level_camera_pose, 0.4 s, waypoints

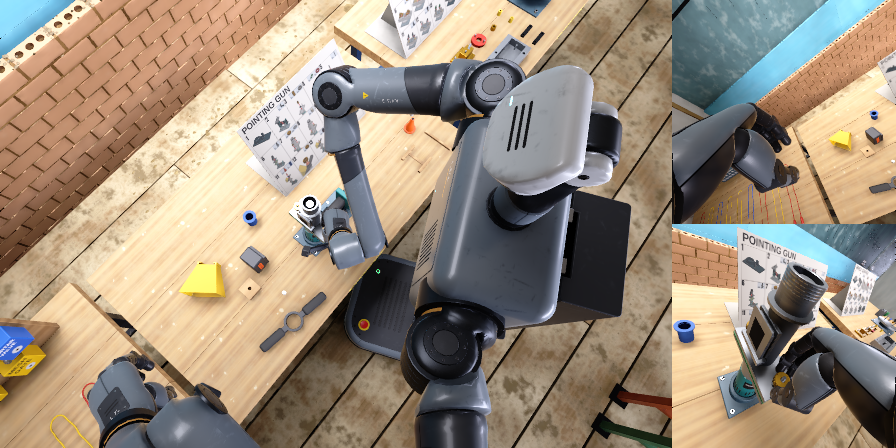R -25 1117 324, -17 98 1, 3 0 100, 20, tips 17 28 123, 25 64 124, 6 64 125, -13 40 66. L -264 643 -43, 0 100 0, 80 0 -59, 32, tips 17 -23 124, 26 -71 125, 6 -71 124, -13 -40 66. Base. Camera 1302, 0 96 29, 100 0 0
R494779331483598501503500600020t500500500i500500500m500500500r500500500 L434661239500600500580500441032t500500500i500500500m500500500r500500500 B500500500

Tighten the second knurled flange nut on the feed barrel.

R494779331484598507540500592001t501511497i500495499m500494498r500500499 L434661239500600500580500441031i500499500
